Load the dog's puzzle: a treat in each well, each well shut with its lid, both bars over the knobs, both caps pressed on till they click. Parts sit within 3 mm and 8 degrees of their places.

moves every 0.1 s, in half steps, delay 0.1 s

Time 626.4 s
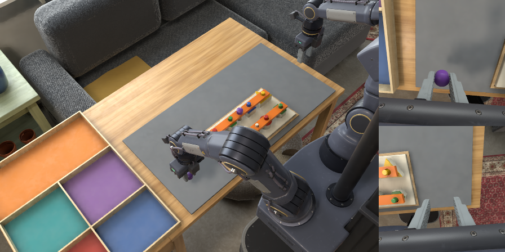C554 R593765512500600500575500566042e642678459 L481790402500600500575500566025e519680357

L577496564
L577498561
L578500562
L577500561
L574498561
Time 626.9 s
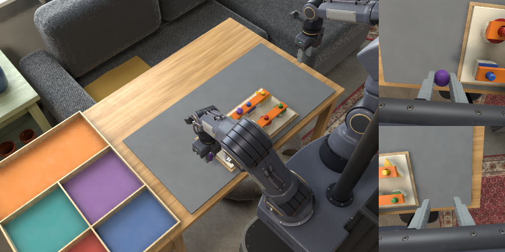C554 R593765513500600500575500566042e642678459 L502788420500600500575500566025e519680363

L574498561
L572498560
L574500561
L575500563
L574500561
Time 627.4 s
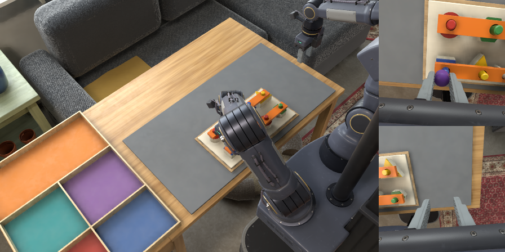C554 R593765513500600500575500566042e642678459 L519788435500600500575500566025e518680374

L577498561
L574496561
L568500556
L557506547
L544512535e509514548
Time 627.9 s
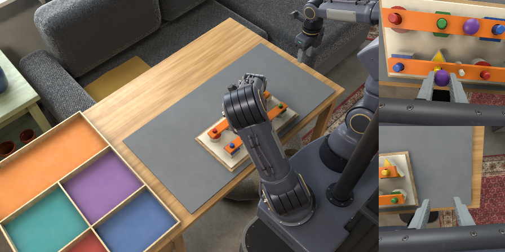C554 R593765513500600500575500566042e642678459 L539789452500600500575500566025e522683393

L529516522e503512537
L515516510e500510524
L506512502
L500506497
hold
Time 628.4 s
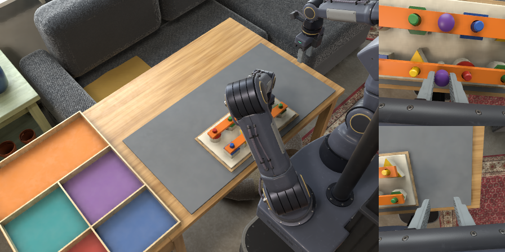C554 R593765513500600500575500566042e642678459 L544792457500600500575500566025e523685398

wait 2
L500500497
hold
L501502496
L501502496
L501504496
L500504497
